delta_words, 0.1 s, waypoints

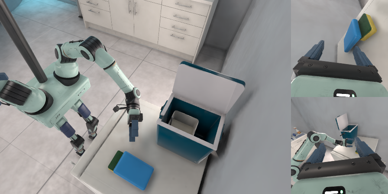R -456 431 354, 97 13 23, 22 6 -97, 94. L -35 757 345, 5 19 -98, -16 97 18, 94. Camera 877, 2 79 61, 100 -3 0

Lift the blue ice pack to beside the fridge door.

R right 1 up 1 tipaway 0 L left 3 down 6 near 3 tipright 1
